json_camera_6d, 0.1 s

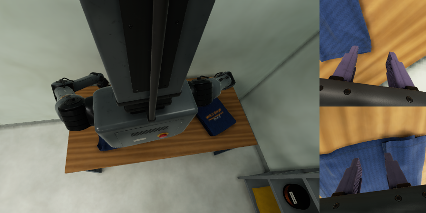R 123 92 1287, -8 44 90, 25 88 -40, 42. L -446 -102 1323, -9 32 94, -69 -70 17, 52. Base. Camera 1271, 8 -44 -89
{"right": {"position": [0.123, 0.092, 1.287], "rotation": [0.965, -0.187, 0.182, 0.247, 0.880, -0.405], "gripper": 0.042}, "left": {"position": [-0.446, -0.102, 1.323], "rotation": [-0.717, 0.634, -0.290, -0.690, -0.703, 0.172], "gripper": 0.052}, "base": [0.000, 0.000, 0.000]}

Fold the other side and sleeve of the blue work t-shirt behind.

{"right": {"position": [0.116, 0.059, 1.284], "rotation": [0.966, -0.190, 0.176, 0.248, 0.878, -0.410], "gripper": 0.049}, "left": {"position": [-0.445, -0.101, 1.330], "rotation": [-0.712, 0.635, -0.300, -0.695, -0.698, 0.172], "gripper": 0.052}, "base": [0.000, 0.000, 0.000]}
